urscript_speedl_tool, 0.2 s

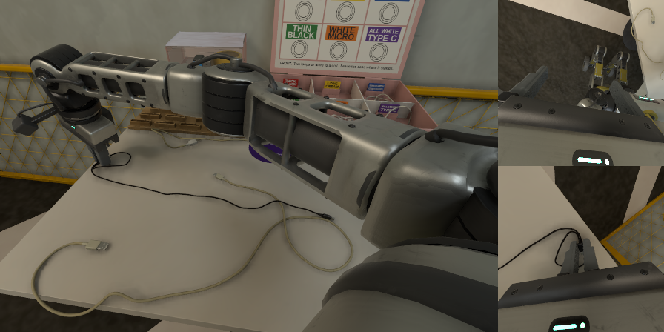R -330 344 408, -16 98 12, -82 -20 53, 10. L -377 -48 -146, 0 100 0, 77 0 64, 110. Base. Head -40 42. Camera 363, 0 67 74, 100 0 0

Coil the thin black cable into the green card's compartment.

speedl(in_tool([-0.107, -0.056, -0.011, 0.29, -0.12, 2.03]), a=5) # right
rq_move(255) # right
speedl(in_tool([0.000, 0.000, 0.000, 0.00, 0.00, 0.00]), a=5) # left
rq_move(0) # left
set_base([0.000, 0.000, 0.00])
set_head([0.00, 0.00])
